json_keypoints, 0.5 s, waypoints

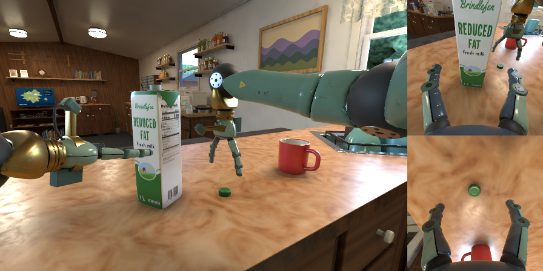R 452 -302 989, 0 0 -100, 100 3 0, 82, tips 0 -47 97, 0 46 97. L 450 -100 1051, 56 -81 -17, -82 -57 0, 83, tips 0 50 96, 0 -49 97. Camera 113 -49 1137, 84 -50 -20, -51 -86 0
{"right": {"points": [451.3, -302.2, 1109.3, 400.6, -303.9, 989.2, 502.4, -300.5, 989.4], "thumb": [0.0, -47.2, 96.9], "index": [0.0, 45.6, 97.5]}, "left": {"points": [383.2, -3.1, 1072.1, 408.0, -129.6, 1051.3, 492.8, -70.8, 1051.1], "thumb": [0.0, 49.6, 96.4], "index": [0.0, -49.3, 96.7]}}

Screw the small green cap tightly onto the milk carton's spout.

{"right": {"points": [449.3, -304.4, 1076.6, 413.6, -305.6, 956.5, 485.2, -303.2, 956.6], "thumb": [0.0, -30.8, 96.5], "index": [0.0, 30.9, 96.5]}, "left": {"points": [423.1, -33.9, 1057.6, 434.4, -162.5, 1037.1, 525.0, -113.0, 1037.0]}}
